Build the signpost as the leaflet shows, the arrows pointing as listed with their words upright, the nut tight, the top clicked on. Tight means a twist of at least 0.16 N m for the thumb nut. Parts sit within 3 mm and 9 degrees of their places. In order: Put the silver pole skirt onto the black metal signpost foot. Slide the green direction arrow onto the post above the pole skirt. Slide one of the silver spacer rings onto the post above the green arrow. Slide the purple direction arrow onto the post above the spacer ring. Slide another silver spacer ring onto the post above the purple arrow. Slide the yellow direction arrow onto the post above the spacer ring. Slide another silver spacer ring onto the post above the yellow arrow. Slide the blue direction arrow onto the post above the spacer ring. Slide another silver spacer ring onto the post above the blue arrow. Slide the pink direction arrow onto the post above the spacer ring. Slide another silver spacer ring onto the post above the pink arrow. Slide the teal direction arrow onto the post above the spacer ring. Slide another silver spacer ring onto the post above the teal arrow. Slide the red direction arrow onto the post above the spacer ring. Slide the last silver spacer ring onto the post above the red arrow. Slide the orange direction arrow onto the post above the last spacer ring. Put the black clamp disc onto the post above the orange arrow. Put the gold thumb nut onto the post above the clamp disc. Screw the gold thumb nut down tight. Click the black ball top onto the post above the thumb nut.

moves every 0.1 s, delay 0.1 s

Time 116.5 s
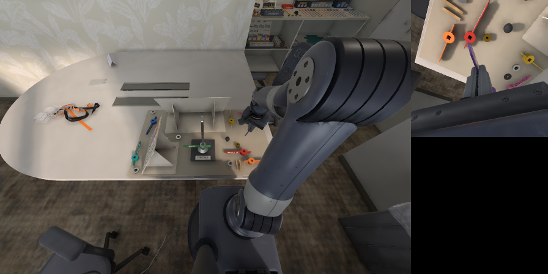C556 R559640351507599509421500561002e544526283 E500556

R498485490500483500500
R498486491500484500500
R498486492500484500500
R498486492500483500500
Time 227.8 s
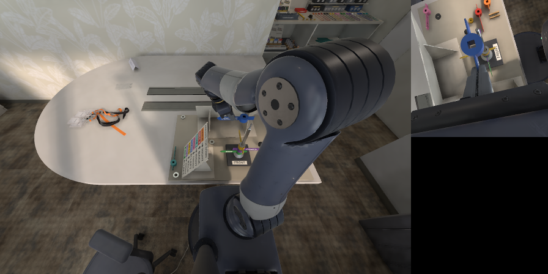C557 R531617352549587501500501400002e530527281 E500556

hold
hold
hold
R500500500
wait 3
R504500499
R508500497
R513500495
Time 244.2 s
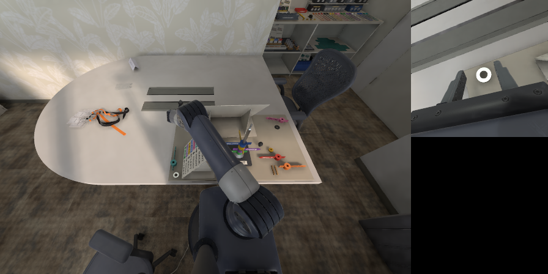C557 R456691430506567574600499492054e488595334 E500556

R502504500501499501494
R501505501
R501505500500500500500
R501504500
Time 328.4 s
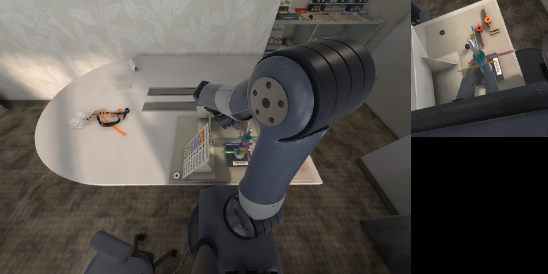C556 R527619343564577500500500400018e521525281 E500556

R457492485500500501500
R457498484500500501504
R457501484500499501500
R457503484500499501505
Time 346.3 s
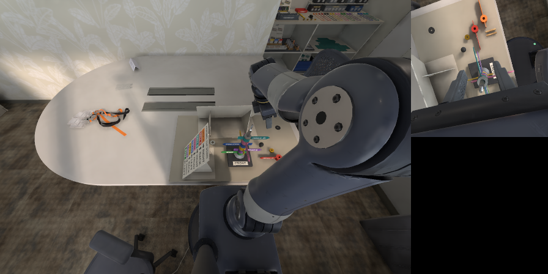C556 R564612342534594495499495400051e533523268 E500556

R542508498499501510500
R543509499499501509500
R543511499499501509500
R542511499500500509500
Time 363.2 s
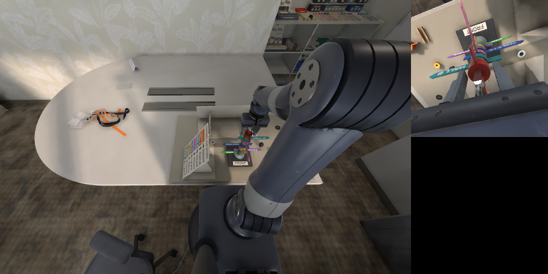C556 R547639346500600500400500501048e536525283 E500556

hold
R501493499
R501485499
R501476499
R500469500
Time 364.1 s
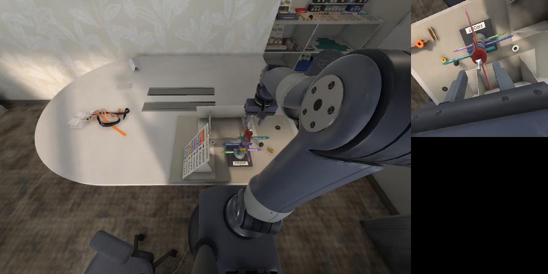C556 R546616346500600501400500507048e533523270 E500556

R488485508499516503500
R488493509499517503500
R487498509500517503500
R487500509500517503500
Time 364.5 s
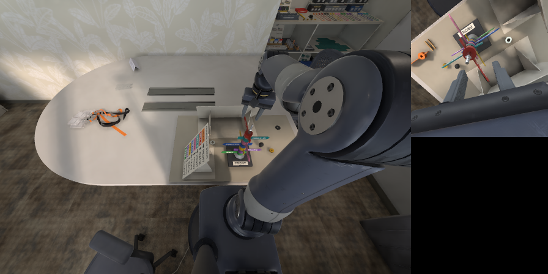C556 R541612350496600501405496532048e533523272 E500556

R487501508499516503500
R488501509499516503500
R488500509499517503500
R488500509499517503500
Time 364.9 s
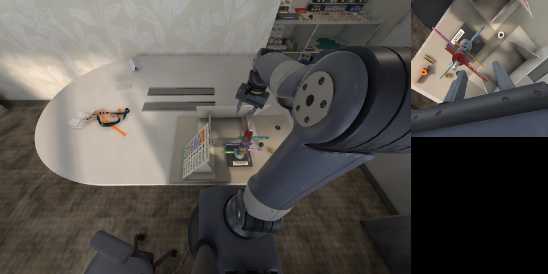C556 R535613354492600501417493555048e533524275 E500556

R487500509499516503500
R487501509499516503500
R488501509498516503500
R488500509498516503500
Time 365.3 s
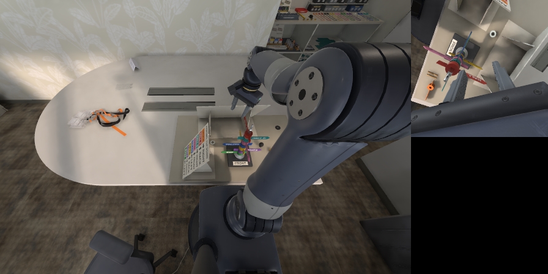C556 R529613358488599501433491574048e533525279 E500556

R488500508498517503500
R488501508498517503500
R487500509498516503500
R487500509497516503500
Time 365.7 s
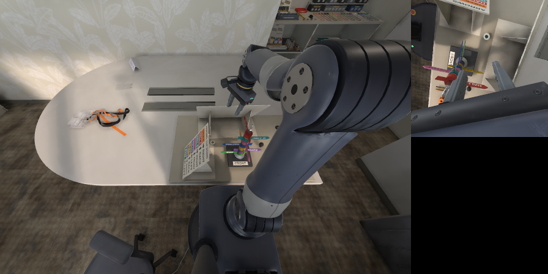C556 R524613363484599501454491588048e532525283 E500556

R487500508497516503500
R487500509497516503500
R487501509497517503500
R488503508497516503500
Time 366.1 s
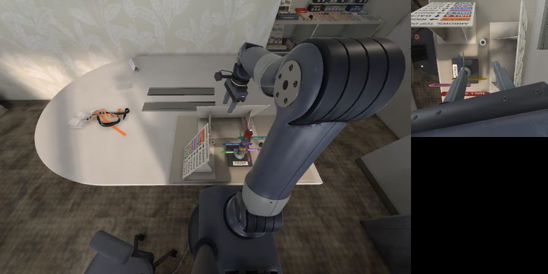C556 R518614367480598501478495597048e531527287 E500556

R488507508497516504500
R488513508496515504500
R491526506497511503500
R494539504498508503500
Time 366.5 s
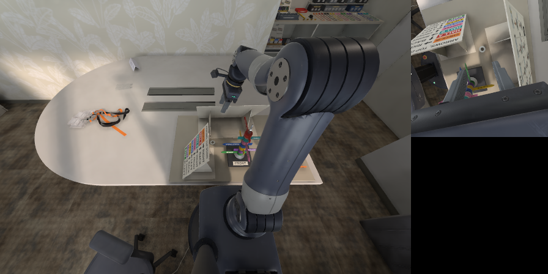C556 R513620370475597500499499600048e530529293 E500556

R498547501
R500548500
R500547499
R500545499
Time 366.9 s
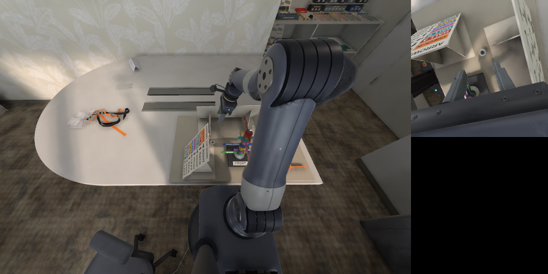C556 R512641371474596500503501600048e530533303 E500556

R501546499
R502547499
R501546499
R500546499500501499500
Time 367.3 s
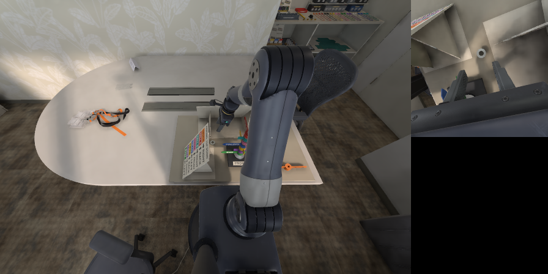C556 R512662370474596500503501600048e530541315 E500556

R497546499
R494545500
R493540500501500499500
R492533499
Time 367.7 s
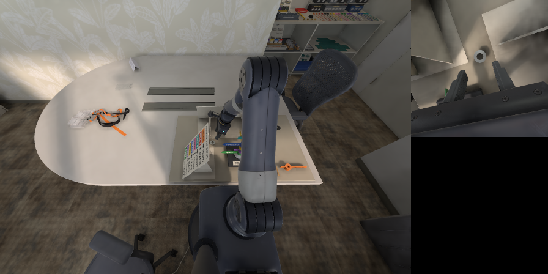C556 R510681371475597500503501600048e527552327 E500556

R493526499
R494521500
R495515500
R497510499
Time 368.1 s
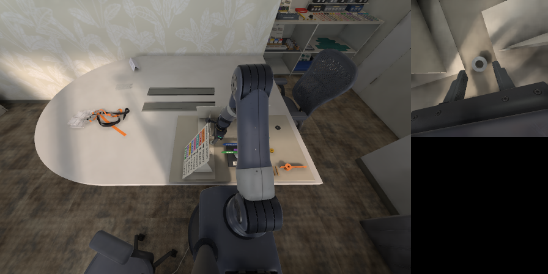C556 R507691371475597501503500600048e525559332 E500556

R499504499
hold
hold
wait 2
R500501499500500500497
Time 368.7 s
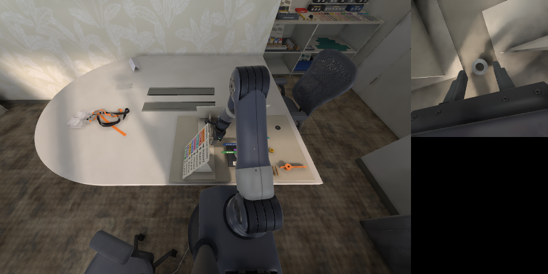C556 R507693371475597501503500600048e525560333 E500556

R499503499500500500507
R499504499
R499504499500500500497
R499505499
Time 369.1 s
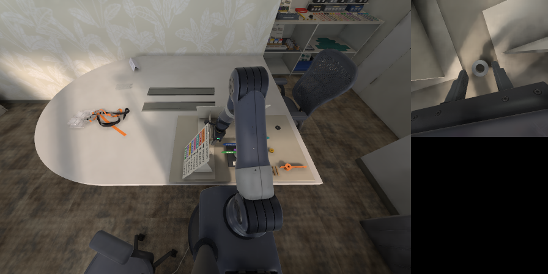C556 R506694370475597501503500600042e524561334 E500556

R499505499
R499505499
R499505499
R499505499
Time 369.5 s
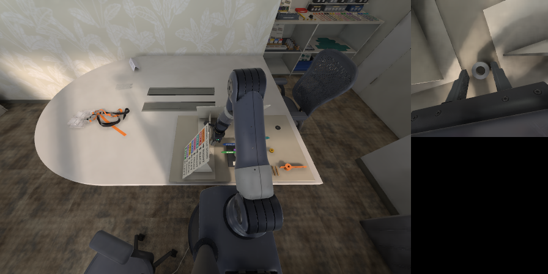C556 R505697370475597501503500600042e524563335 E500556

R498504500
R498504499
R499504499
hold
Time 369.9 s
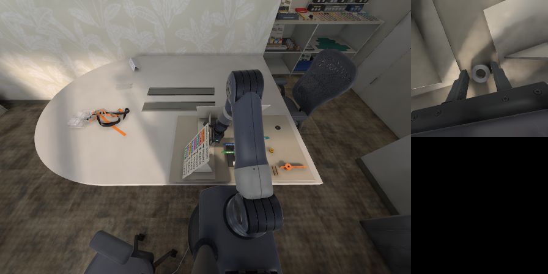C556 R505699370475597501504500600042e523565336 E500556

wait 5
R500499498
hold
hold
hold
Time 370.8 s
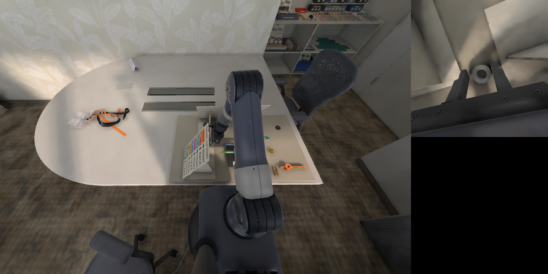C556 R504699370475597501503500600042e523565336 E500556

R501499500500500499460
R501499500500500499460
R500499499500500500461
R500500499
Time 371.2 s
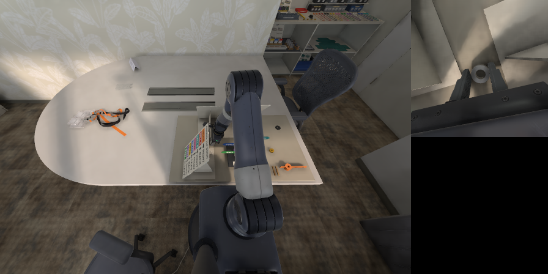C556 R504699370476597501503500600032e523565336 E500556

hold
hold
R501493499
R503485499
R505477499
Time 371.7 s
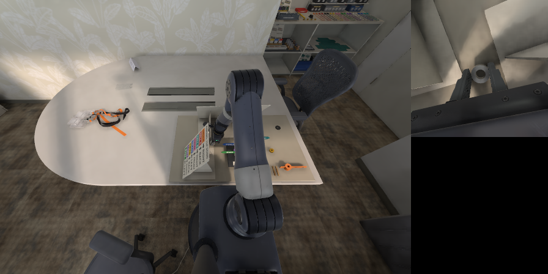C556 R505696370476597501503500600032e523562334 E500556

R507471500
R510464500
R513458500
R512456500
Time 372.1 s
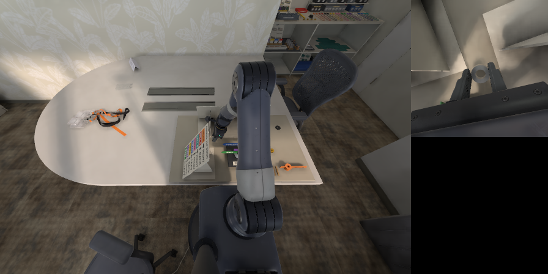C556 R509681370476597501503500600032e527552326 E500556

R509457499
R506456499
R503456499
R502455500
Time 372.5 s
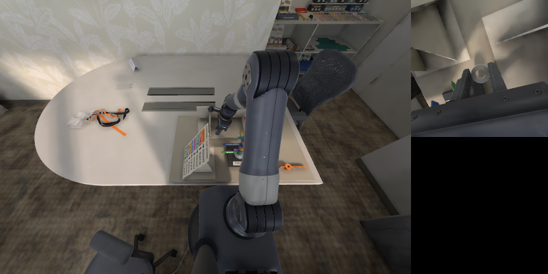C556 R512662370476597501504500600032e529541315 E500556

R501455499
R500455499
R500455499
R500456499
